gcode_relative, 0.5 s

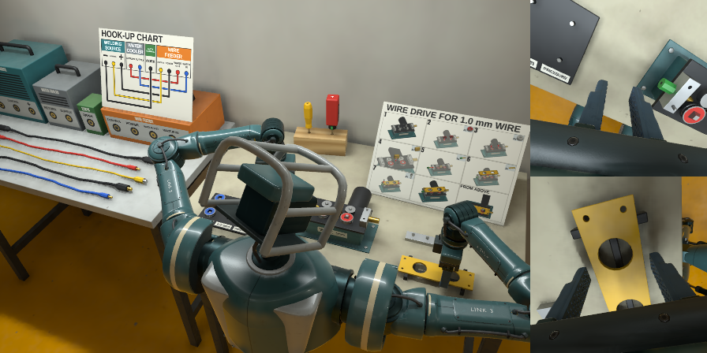R 348 -351 31, 0 0 -100, -100 2 0, 71. L 414 150 134, 0 0 -100, 26 -97 0, 27. Base. Camera -533 -292 1045, 69 35 -63, 39 -92 -8

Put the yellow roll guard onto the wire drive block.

T1 G91 G1 X-0.8 Y-0.1 Z-3.5
T2 G91 G1 X-0.4 Y2.2 Z2.0 A0.0 B0.0 C-2.9 S27.4
